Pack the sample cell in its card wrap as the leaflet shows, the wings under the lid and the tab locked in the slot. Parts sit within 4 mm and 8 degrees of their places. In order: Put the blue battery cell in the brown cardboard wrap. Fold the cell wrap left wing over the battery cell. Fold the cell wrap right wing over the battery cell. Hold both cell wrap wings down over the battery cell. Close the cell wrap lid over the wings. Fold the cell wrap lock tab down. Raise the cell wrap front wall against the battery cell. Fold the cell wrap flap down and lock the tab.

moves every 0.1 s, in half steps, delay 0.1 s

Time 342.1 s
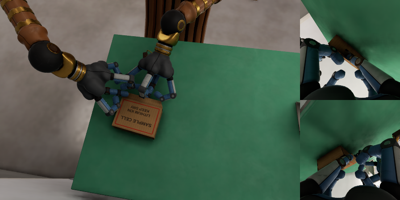C567 R475659322562578497579438501013t500502678i534500633m500535632r466500632e385571412 L493666318463559428525581554011t500496677i534500632m500466632r466500632e595617440

R502504502t500485507 L508500501t500488492
Rt500484507 L512500500t500490493
R504504501t500486506 L516498497t500491494
Rt500484507 L520498496t500492495
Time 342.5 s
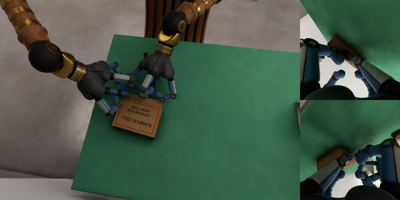C567 R476659322562578497578438501014t500501678i534500633m500535632r466500632e385571412 L493666318463559428525581554009t500495676i534500632m500466632r466500632e595617440

R502506502 L522498496t500493495
L522498496t500493496
L521498494t500494496
R501504504 L520498496
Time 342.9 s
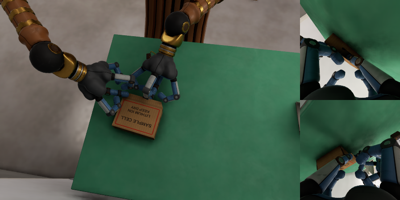C567 R476659322562578497578438501016t500499679i534500633m500535632r466500632e386571412 L496666317463559428525581554012t500497677i534500632m500466632r466500632e596617441

L516498497t500494496
Rt500487506 L516498497
R500504502 L516498497t500494496
Lt500494496
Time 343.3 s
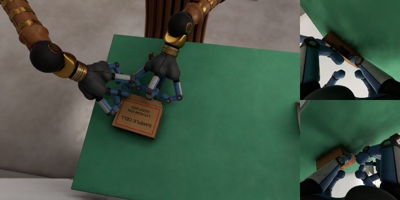C567 R476659322562578497578438501017t500499679i534500633m500535632r466500632e386571412 L498666317463559428525581553013t500498678i534500632m500466632r466500632e597617442

Rt500488505
Lt500494497
Rt500489505
hold
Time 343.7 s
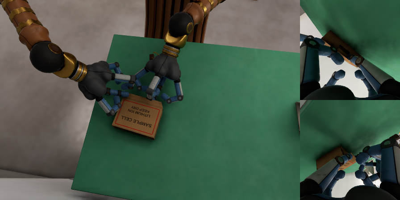C567 R476659322562578497578438501017t500498679i534500633m500535632r466500632e386571412 L499666317463559428525581553013t500499678i534500632m500466632r466500632e597617442

Lt500495497
Rt500490505
R500504502498500502500 L508502499
R501504504496502503500t500491504 L510502498
R503504504496502503500 L510504498
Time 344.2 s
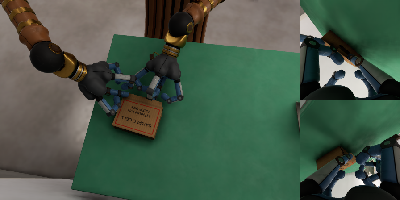C567 R476660322562579496579438502016t500499679i534500633m500535632r466500632e386571412 L499666317463559428525581553013t500499678i534500632m500466632r466500632e597617442

R503504504496502503500 L510504498t500496497
R503504504496500503500t500491505 L510504498
R503504504496500503500t500492504 L510506498
R505504503496502503500 L508506499t500496498
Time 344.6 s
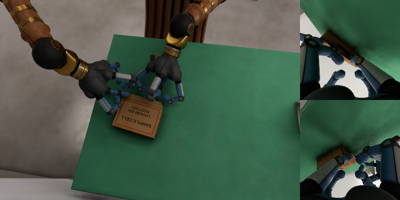C567 R476660322561579493579439502016t500499679i534500633m500535632r466500632e385571414 L500666316463559428525581553013t500499678i534500632m500466632r466500632e597617442

R505506503494502503500 L508506499t500496498
R505506505494500501500 L506508501
R505506505494500501500t500493504 L506508501t500498499
R505506503494502503500 L506508501t500499500
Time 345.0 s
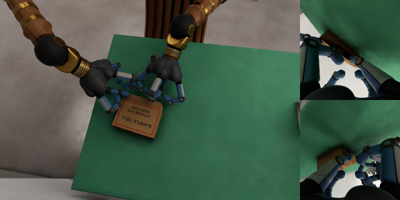C567 R476660322560579489580440504015t500500678i534500633m500535632r466500632e385572416 L500667316463559428525581553011t500497677i534500632m500466632r466500632e597617442

R505506503494502503500 L506508501t500501501
R505508503494502503500 L506508501t500501500
R505508503 L504506501t500501500
R505506503496500501500t500491505
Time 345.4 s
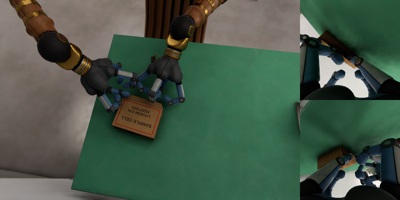C567 R476661323558580485581442506014t500501678i534500633m500535632r466500632e384573419 L501668315463559428525581553012t500498678i534500632m500466632r466500632e597617442

R504506501494500501500
R504506501494502503500 L504504499t500502501
R504506501496502503500t500493503 Lt500501501
hold
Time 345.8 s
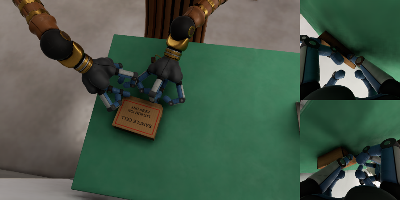C567 R477662323558580482582443507014t500501679i534500633m500535632r466500632e384573421 L501669315463559428525581554014t500500678i534500632m500466632r466500632e597617442

R502504500t500492504
Rt500490505
hold
Rt500491504
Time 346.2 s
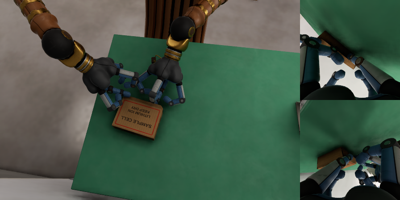C567 R477662323557580481582443507014t500501679i534500633m500535632r466500632e385574421 L501669315464559428525581554015t500501679i534500632m500466632r466500632e597617442

Rt500489505
Rt500490504
hold
R500504500 L503502504
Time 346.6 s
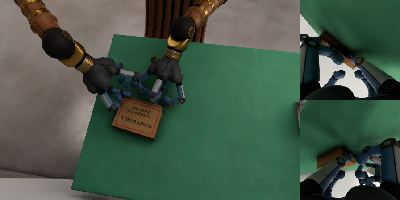C567 R477662323557580481582443507015t500500679i534500633m500535632r466500632e385574421 L501669315464559428525581554015t500501679i534500632m500466632r466500632e597617442

Rt500492504 Lt500499499
R500504498t500492504 L503502504
Rt500492504 L503500506
Rt500493504 L505500507
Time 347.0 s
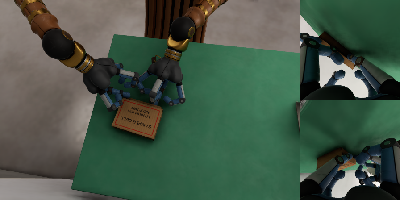C567 R477662323557580481582443507017t500498679i534500633m500535632r466500632e385574421 L501670316464559428525581554015t500500679i534500632m500466632r466500632e597617442

L505500507
R500504498 L504500509
Rt500495502 L504498511
Rt500496502 L504498511
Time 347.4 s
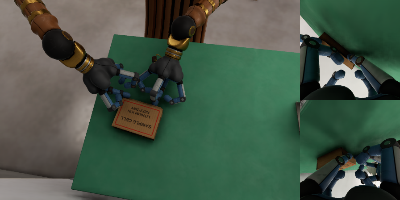C567 R477663323557580481582443507018t500497680i534500633m500535632r466500632e385574421 L502670317463559428525581554014t500500678i534500632m500466632r466500632e598616444

R500502500 L502498512
R500502498t500497502 L502498512
R500504498 L502496512
Rt500497502 L500494512
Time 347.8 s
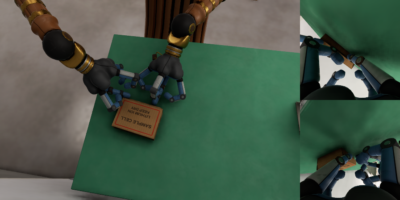C567 R477663323557580481582443507017t500498680i534500633m500535632r466500632e385574421 L502670320463559428525581554014t500500678i534500632m500466632r466500632e599616445

R501502496 L498494511
R501502496t500494503 L498496509
R499502496t500499500 L497494507
R500502498 L499494506
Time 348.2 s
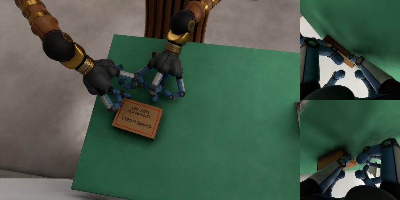C567 R477664323557580481582443507016t500500679i534500633m500535632r466500632e385574421 L501669322463559428525581554014t500500678i534500632m500466632r466500632e599616446

Rt500498501 L499494506
Rt500494503
hold
Rt500493503
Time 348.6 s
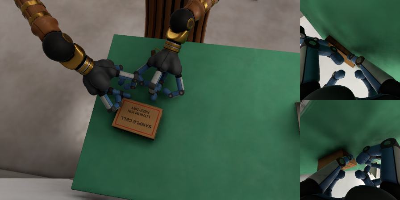C567 R477664322557580481582443507014t500501678i534500633m500535632r466500632e385574421 L501668323464559428525581554014t500500678i534500632m500466632r466500632e600616447

hold
L502496500
L500492498
L497490496
L495490497
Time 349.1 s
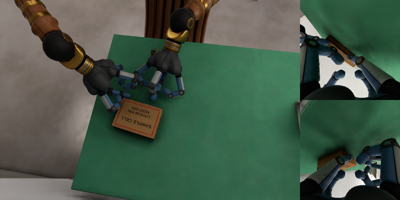C567 R477664323557580481582443507015t500500678i534500633m500535632r466500632e385574421 L500667322464559428525581554014t500500678i534500632m500466632r466500632e600616447

L495490497
L495490497
L495492497
L495492497
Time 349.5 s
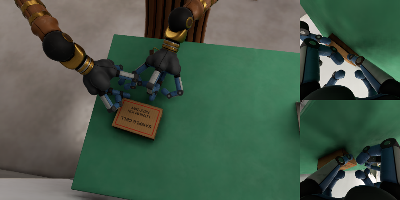C567 R477664322557580481582443507015t500500678i534500633m500535632r466500632e385574421 L499665321463559428525581554014t500500678i534500632m500466632r466500632e599616445

L495492495
L497494494
L499496494
L499498494
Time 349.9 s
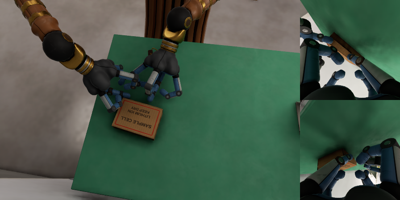C567 R477664322557580481582443507015t500500678i534500633m500535632r466500632e385574421 L498664320464559428525581554014t500500678i534500632m500466632r466500632e598616444

L499500494
L499502494
L499502496
L502502500
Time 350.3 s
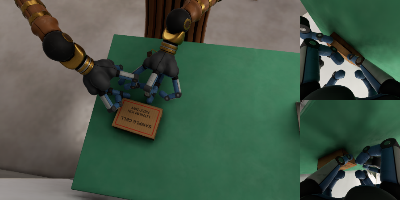C567 R477664322557580481582443507015t500500678i534500633m500535632r466500632e385574421 L497664318464559428525581554014t500500678i534500632m500466632r466500632e597617442

L502502500
L502504500
L502504500
L502504500
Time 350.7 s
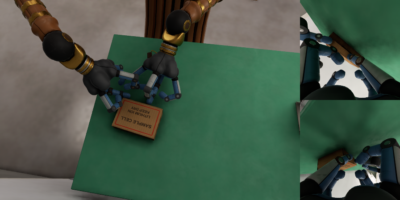C567 R477664322557580481582443507015t500500678i534500633m500535632r466500632e385574421 L497665318463559428525581554014t500499678i534500632m500466632r466500632e597617442

R500502498 L502504500t500501501
Rt500495503 L502504498
L502504498
L500504500t500502501
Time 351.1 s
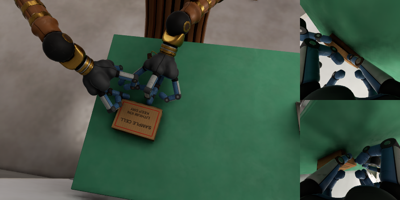C567 R476664322557580481582443507019t500496681i534500633m500535632r466500632e385575421 L497666318464559428525581554013t500499678i534500632m500466632r466500632e596617442

Rt500501500
R500498502 L500500500
Rt500499501 Lt500499500
Rt500499500
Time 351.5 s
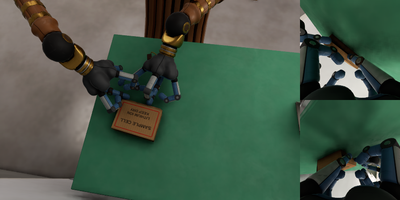C567 R476664322557580481582443507018t500497681i534500633m500535632r466500632e385575421 L497667317464559428525581554015t500501679i534500632m500466632r466500632e596617442

Rt500501500
R502496502 Lt500501500
R501490504t500499500
R499484504t500501499
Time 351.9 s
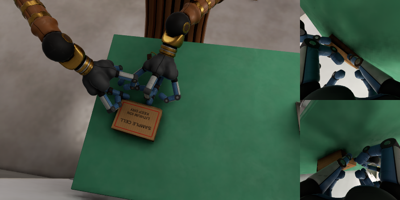C567 R476664322557580481582443507017t500498680i534500633m500535632r466500632e385574421 L497667317464559428525581554014t500500679i534500632m500466632r466500632e596617442

R499482504502500500500t500502499
R500482502
R502482498504500499500 Lt500499500
R501478492506498499500t500501499
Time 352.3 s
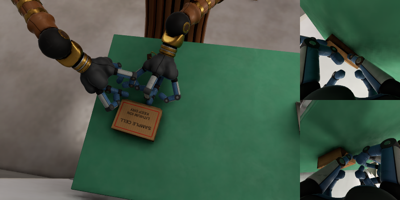C567 R476660323557580482582443507016t500499679i534500633m500535632r466500632e384573421 L497667318464559428525581554015t500501679i534500632m500466632r466500632e596617442

R499476486506498499500e496480468
R498478480508498501500e499480464 Lt500501500
R497482474510498500500e505486460
R501486471510498498500e509492458
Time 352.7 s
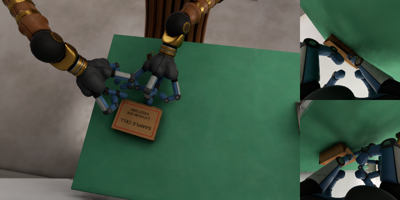C567 R475656319558581487582442504015t500500678i534500633m500535632r466500632e383569415 L497667318464559428525581554014t500500679i534500632m500466632r466500632e596616442

R504490467508500499500e514494453
R509494460508500499500
R514496455508498501500
R520498454508498501500
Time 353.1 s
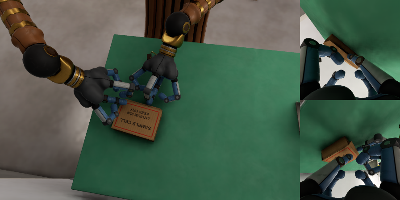C567 R476654311559581493581441501015t500500678i534500633m500535632r466500632e386568406 L497667318464559428525581554015t500501679i534500632m500466632r466500632e596616442

R525500457506500499500
R529502460504500499500
R532504462
R534506463500500500500e532498453 Lt500499500
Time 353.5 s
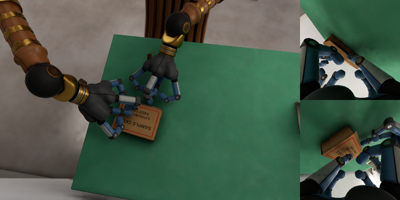C567 R481655301559580498580441499015t500500678i534500633m500535632r466500632e393568393 L497667317464559428525581554015t500500679i534500632m500466632r466500632e596616442

R531510470
R523510480500500502500
R515510491
R510510498 Lt500501500
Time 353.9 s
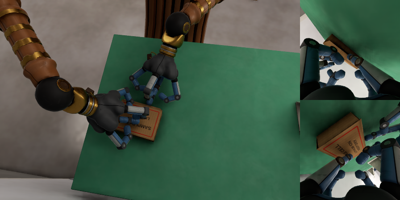C567 R487657295559581499581441499015t500500678i534500633m500535632r466500632e399568385 L497667318464559428525581554014t500499679i534500632m500466632r466500632e596616442

R506512501
R504510501
R504508501
R504508501
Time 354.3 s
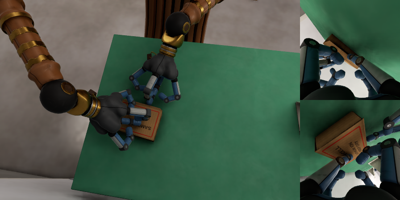C567 R488660295559581499581441499014t500501678i534500633m500535632r466500632e401569384 L497667318464559428525581554014t500500679i534500632m500466632r466500632e596616442

R505508503t500498501
R505506503t500496502
Rt500495503
R505504503500500500500t500494504
Rt500493504
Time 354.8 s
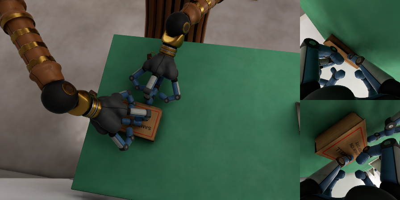C567 R488661295559581499581441499011t500504676i534500633m500535632r466500632e402570384 L497667318464559428525581554015t500500679i534500632m500466632r466500632e596616442

Rt500491505
hold
Rt500490506 L500500498
Rt500489506
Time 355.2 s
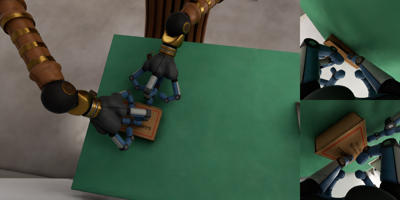C567 R488661295559580499580441499011t500504677i534500633m500535632r466500632e402570385 L497667318464559428525581554015t500500679i534500632m500466632r466500632e596616442

R505506503t500491505 L499500496
Rt500489505
R505508505 L497500496
L497500496t500499500
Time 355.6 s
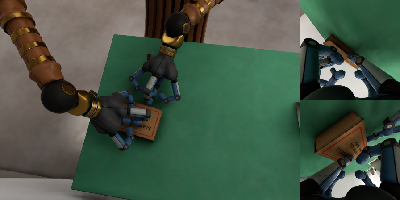C567 R488661295559580499580441499011t500504677i534500633m500535632r466500632e402570385 L496667317464559428525581554015t500500679i534500632m500466632r466500632e596617441

Rt500486507 L497498496
Rt500485507
Rt500484508 L499500496
R505508505t500484508
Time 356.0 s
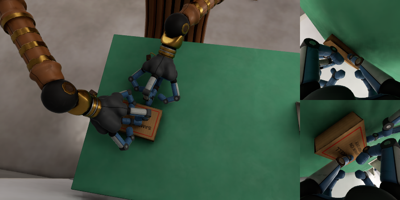C567 R488661295559580499580440499012t500503676i534500633m500535632r466500632e402570385 L496667317464559428525581554015t500501679i534500632m500466632r466500632e595617441

L497500496
R505510505t500484508 L497500496
Rt500483508 L497500494
Rt500482508
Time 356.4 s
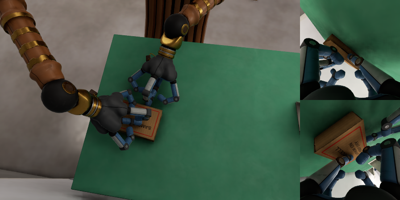C567 R488660295560580498580440499012t500503677i534500633m500535632r466500632e402570385 L496667316464559428525581554015t500501679i534500632m500466632r466500632e595617440

Rt500482509 Lt500498499
Rt500483508
hold
Rt500482509
Rt500483508
R503512506t500483509 L499498496
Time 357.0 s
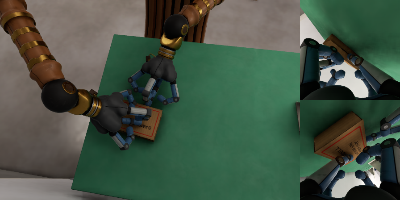C567 R488660295560580498580440499013t500502677i534500633m500535632r466500632e402570385 L495667316464559428525581554015t500501679i534500632m500466632r466500632e595617439

Rt500481509
R505512507 L497498496t500498498
Rt500479510
L497498496
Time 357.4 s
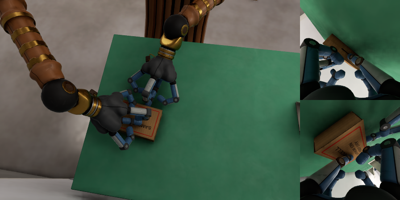C567 R488660295560580498580440499013t500503677i534500633m500535632r466500632e402570385 L495667315464559428525581554015t500501679i534500632m500466632r466500632e595617439

Rt500478510 Lt500497498
R505514507 L497496494
Lt500496498
Rt500477510 L497496494t500496498
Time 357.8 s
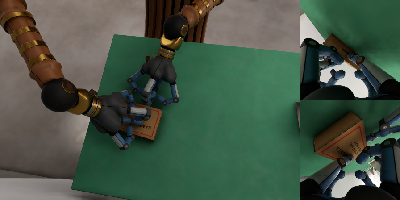C567 R488660295560580498580440499012t500503677i534500633m500535632r466500632e401570385 L495667315464559428525580554016t500502679i534500632m500466632r466500632e594617439

Rt500476510 L497498492
Rt500475510 Lt500495498
Rt500475510 L496496491
Rt500476510 L494496489
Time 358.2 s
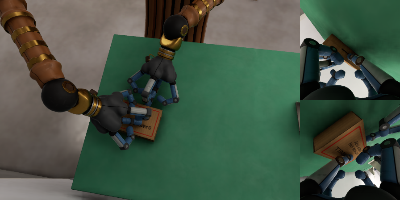C567 R488660295560580498580440499014t500501677i534500633m500535632r466500632e402570385 L495667315464560428525580554015t500501679i534500632m500466632r466500632e594617439

Rt500475511
Rt500474511
Lt500496497
hold
Rt500474511 Lt500495497
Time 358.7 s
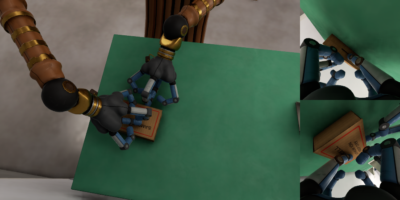C567 R488660295560580498580440499015t500500677i534500633m500535632r466500632e402570385 L495667315464560428525580554015t500501679i534500632m500466632r466500632e594617438

hold
R503516508 L497494492
L497494494
R503514506t500474511 L499496494
L499496496
Rt500474511 L500494498
L500496500t500494497
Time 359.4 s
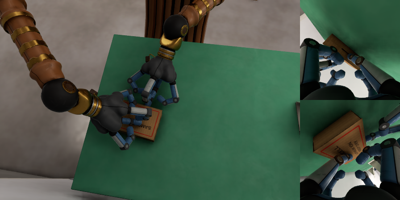C567 R488660295560580498580440499016t500500678i534500633m500535632r466500632e402570385 L495667315464560428525580554015t500501679i534500632m500466632r466500632e594617439

Rt500476511 L500496500
R503512504t500477510 L502496500
Rt500480509
R503512504t500483508 L502498500
R501510504t500481509
